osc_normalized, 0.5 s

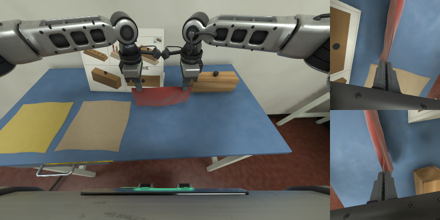R 464 -85 995, 0 0 -100, 100 3 0, 2. L 457 107 997, 0 0 -100, -100 -2 0, 2. Base. Head 0 54. Camera 113 0 1317, 58 0 -81, 0 -100 0

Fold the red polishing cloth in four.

[0.007, -0.002, 0.006, 0.000, 0.000, 0.000, 0.96, 0.002, 0.000, 0.001, 0.000, 0.000, 0.000, 0.97, 0.000, 0.000, 0.000, 0.000, 0.000]
